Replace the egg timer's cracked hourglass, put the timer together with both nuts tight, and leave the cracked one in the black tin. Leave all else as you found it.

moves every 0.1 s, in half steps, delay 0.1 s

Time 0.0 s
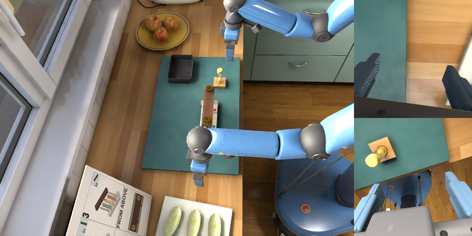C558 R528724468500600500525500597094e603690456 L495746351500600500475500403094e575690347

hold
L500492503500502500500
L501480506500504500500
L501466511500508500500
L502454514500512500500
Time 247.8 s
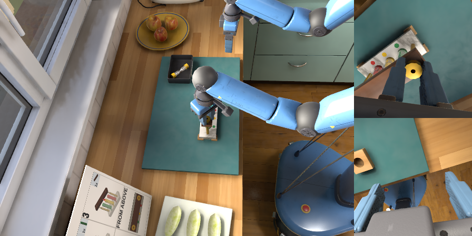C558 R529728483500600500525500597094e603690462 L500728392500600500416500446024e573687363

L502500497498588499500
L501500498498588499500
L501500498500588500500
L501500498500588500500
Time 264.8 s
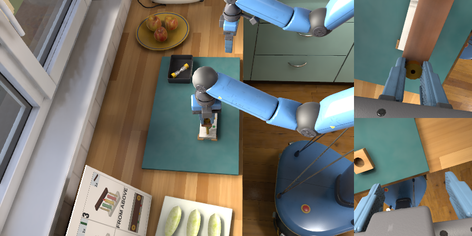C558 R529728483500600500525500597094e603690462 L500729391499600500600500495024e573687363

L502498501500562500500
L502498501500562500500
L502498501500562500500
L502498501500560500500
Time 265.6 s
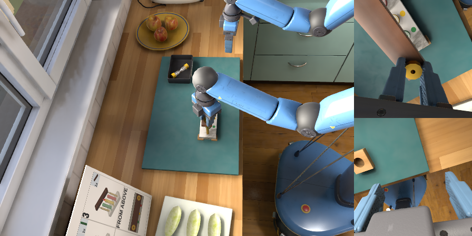C558 R529728483500600500525500597094e603690462 L500729391499600500559500419024e574687363

hold
hold
hold
L502498501500506500500
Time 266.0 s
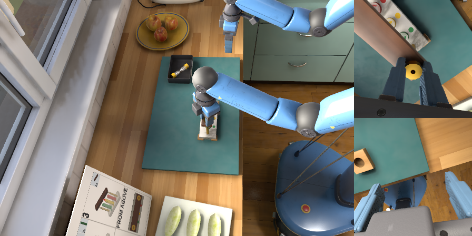C558 R529728483500600500525500597094e603690462 L500729391499600500550500413024e574687363

L502498501500510500500
L502498501500514500500
L502500501500520500500
L502498501500524500500
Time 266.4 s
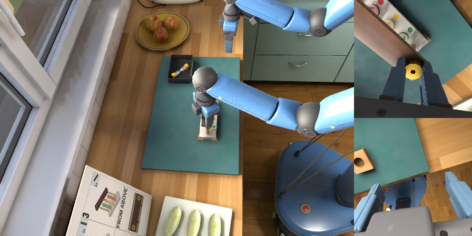C558 R529728483500600500525500597094e603690462 L500729391499600500544500410024e574687363

L501498498500526500500
L500498500500526500500
L500498500500522500500
L500498500500516500500
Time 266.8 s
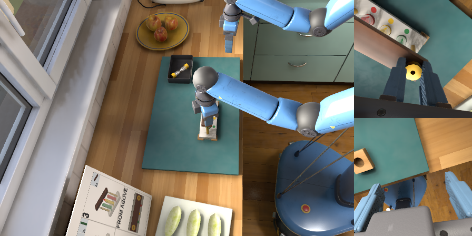C558 R529728483500600500525500597094e603690462 L501729392500600500526500403023e574687363

L500498500500512500500
hold
hold
hold
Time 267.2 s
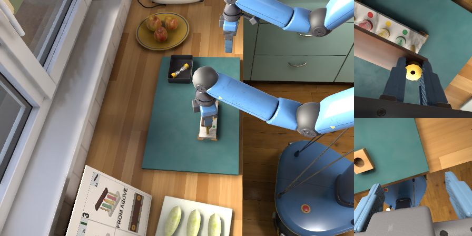C558 R529728483500600500525500597094e603690462 L501729392500600500517500401023e574687363

hold
hold
L499498502
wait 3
L500498500500504500500
L500498500500510500500
L498498499500516500500
L498498499500520500500
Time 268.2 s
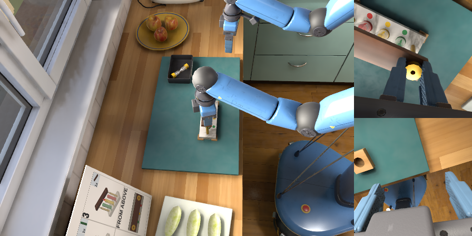C558 R529728483500600500525500597094e603690462 L501729392500600500513500401023e573687363

L498498499500524500500
L500498500500526500500
L500498500500526500500
L500498500500522500500
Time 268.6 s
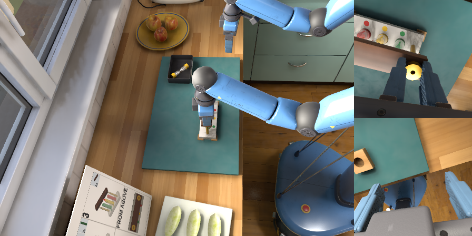C558 R529728483500600500525500597094e603690462 L500729391500600500496500400023e573687363

L500498500500518500500
L500498500500514500500
hold
hold
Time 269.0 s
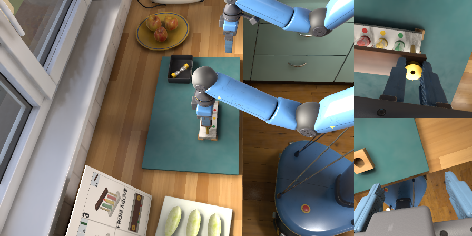C558 R529728483500600500525500597094e603690462 L500729391500600500483500401023e573687363

L500498500500506500500
L500498500500510500500
L500498500500514500500
L500498500500520500500
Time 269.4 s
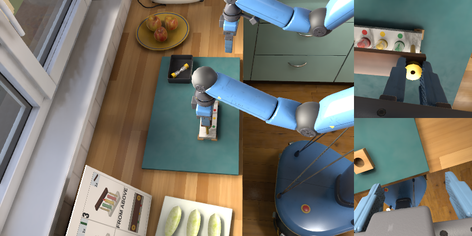C558 R529728483500600500525500597094e603690462 L500729391500600500481500402023e573687363

L501498498500524500500
L501498498500526500500
L500498500500524500500
L500498500500522500500
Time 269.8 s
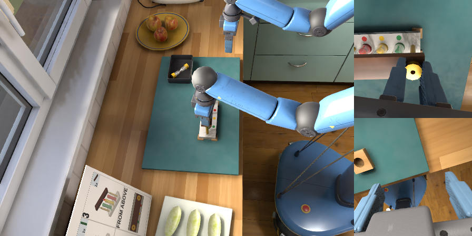C558 R529728483500600500525500597094e603690462 L500729391500600500465500406023e573687363

L500498500500518500500
L501498498500514500500
hold
hold
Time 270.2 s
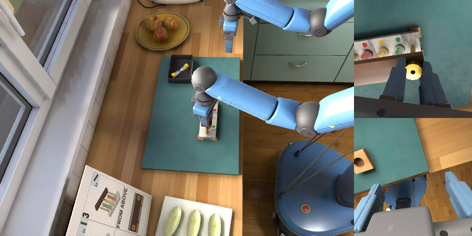C558 R529728483500600500525500597094e603690462 L500729391500600500455500411023e573687363

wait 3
L504498498
hold
hold
L502498497500508500500
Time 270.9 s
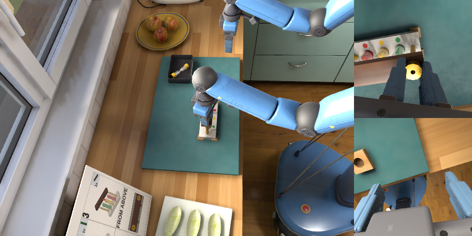C558 R528728483500600500525500597094e603690462 L500729391500600500454500411023e573687363

L502498497500512500500
L502498497500516500500
L504498498500520500500
L503498500500526500500
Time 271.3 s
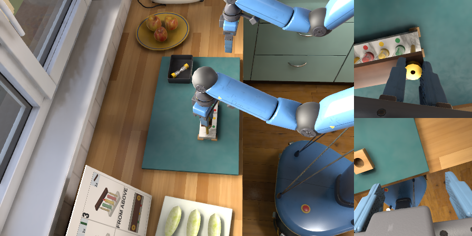C558 R529728483500600500525500597094e603690462 L500729391500600500449500414023e573687363

L503498500500528500500
L501498498500526500500
L500498500500524500500
L500498500500518500500
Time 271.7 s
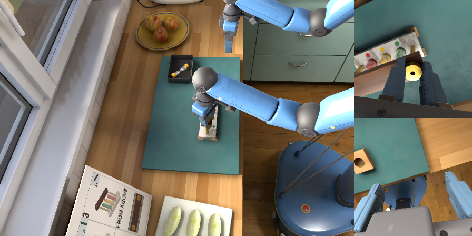C558 R529728483500600500525500597094e603690462 L501729391500600501435500424024e574687363

L500498500500512500500
L500498500500508500500
hold
hold
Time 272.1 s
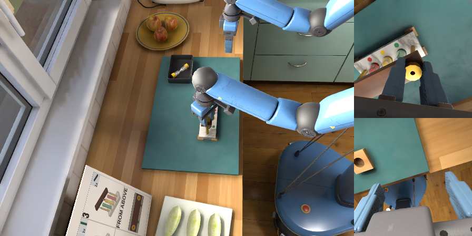C558 R529728483500600500525500597094e603690462 L501729391500600500429500430024e573687363

hold
hold
L500498503
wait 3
L499498502500506500500
L499498502500510500500
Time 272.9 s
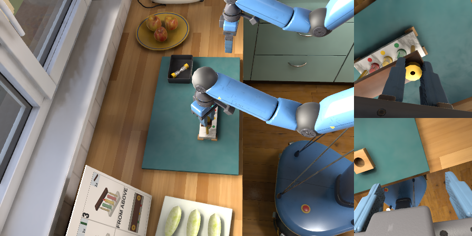C558 R529728483500600500525500597094e603690462 L501729391500600500428500430024e573687363

L500498503500514500500
L502498501502520501500
L502498501502524501500
L502498501500526500500
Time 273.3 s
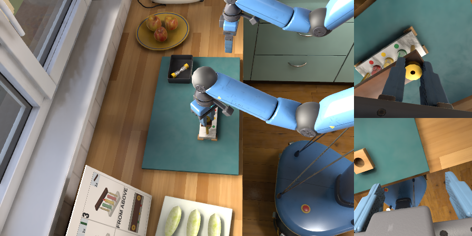C558 R529728483500600500525500597094e603690462 L500729391500600500422500438025e573687363

L502498501500524500500
L502498501500520500500
L503498500500516500500
L503498500500512500500
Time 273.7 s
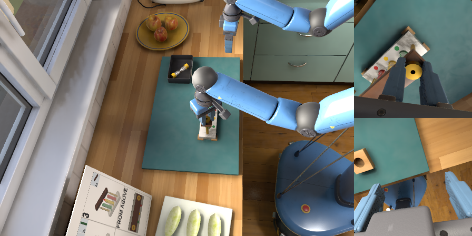C558 R529728483500600500525500597094e603690462 L500729391500600500413500451024e573687363

hold
hold
L502498501500504500500
L502498501500508500500
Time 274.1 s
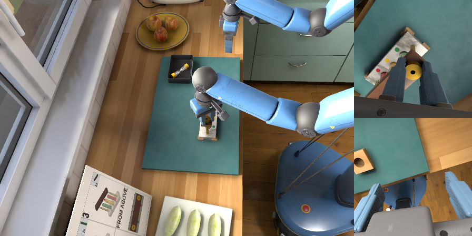C558 R528728483500600500525500597094e603690462 L500729391500600500410500457024e574687363

L500498500500512500500
L500498500500518500500
L501498498500522500500
L503498500500522500500
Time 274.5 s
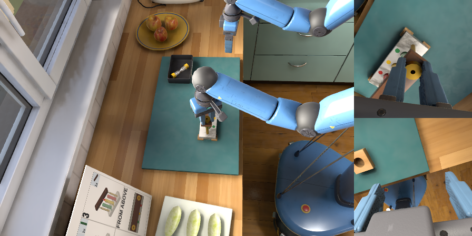C558 R529728483500600500525500597094e603690462 L500729391500600500406500466023e573687363

L502498501500524500500
L502498501500522500500
L502498501500518500500
L503498500500514500500
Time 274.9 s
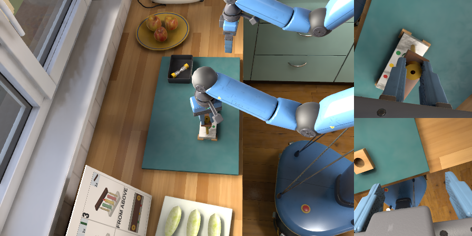C558 R528728483500600500525500597094e603690462 L500729391500600500402500480023e573687363

L503498500500510500500
hold
hold
L502498501500504500515
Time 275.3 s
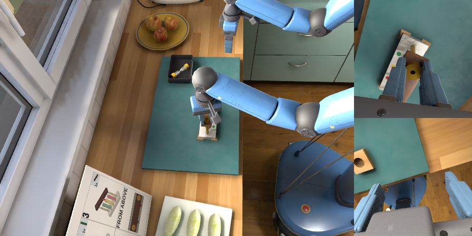C558 R528728483500600500525500597094e603690462 L500729391500600500401500485024e573687363

L502498501500504500514
hold
hold
hold
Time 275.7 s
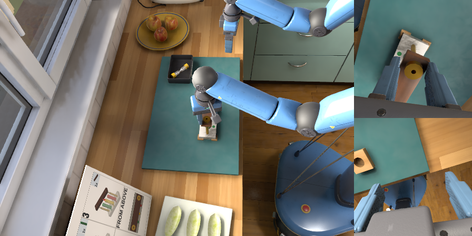C558 R529728483500600500525500597094e603690462 L500729391500600500401500486039e573687363

hold
hold
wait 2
L501488498
L502476497
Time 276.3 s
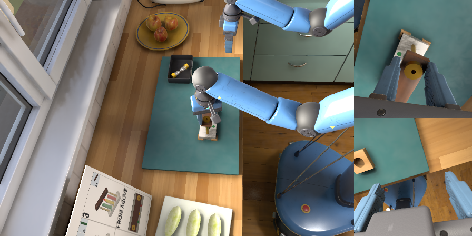C558 R529728483500600500525500597094e603690462 L500729391500600500401500487038e573687363

L500466490500496500500
L499464482500492500500
L496476464500484500500
L493494447500478500500
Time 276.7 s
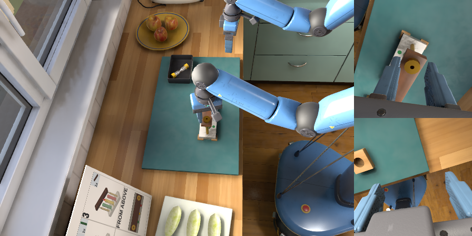C558 R529728483500600500525500597094e603690462 L500722389500600500401500484038e573687362

L494502439500474500500
L494502437500474500540
L494504437500474500540
L494504439498474499540
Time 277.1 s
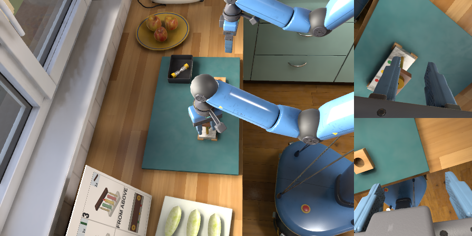C558 R529728483500600500525500597094e603690462 L499722377500600500406500466038e573688357

L494504439498474499540
L494506439500474500535
L492506438500474500500
L492504438500474500500
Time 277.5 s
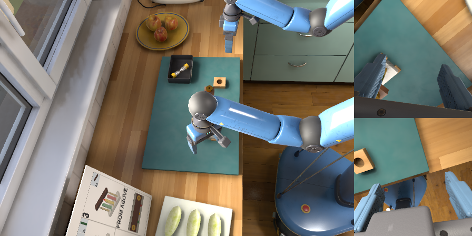C558 R529728483500600500525500597094e603690462 L498723365500600500413500450078e573689351

L493502444500476500500
L495502451500478500500
L496502464499484502500
L496502476499490502500
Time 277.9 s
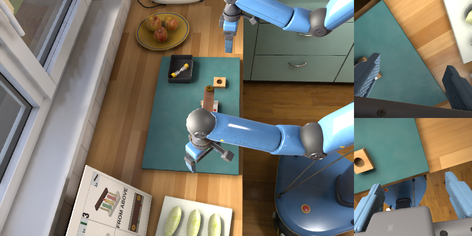C558 R529728483500600500525500597094e603690462 L497724352500600501425501434094e573689347

L497500488500494500500
hold
hold
L503500500
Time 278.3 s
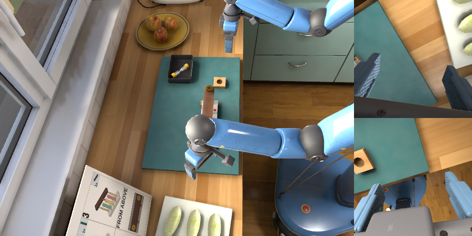C558 R529728483500600500525500597094e603690462 L496724347500600501430500429094e572689345

hold
hold
hold
hold
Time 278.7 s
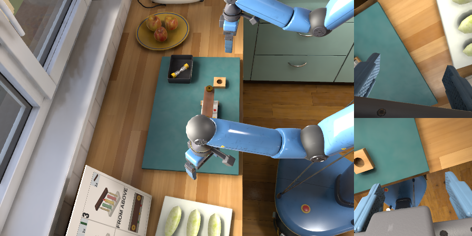C558 R529728483500600500525500597094e603690462 L496724347500600501430500429094e573689345

hold
hold
hold
hold
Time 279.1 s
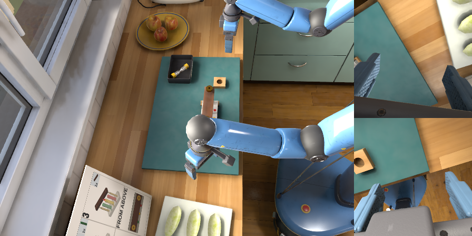C558 R529728483500600500525500597094e603690462 L496724347500600501430500429094e573689345

hold
hold
hold
hold
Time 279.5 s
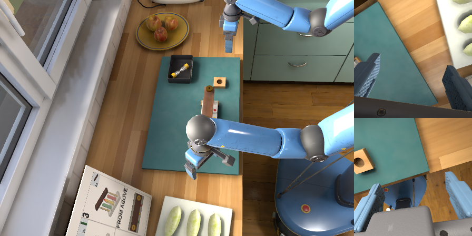C558 R529728483500600500525500597094e603690462 L496724347500600501430500429094e573689345

done
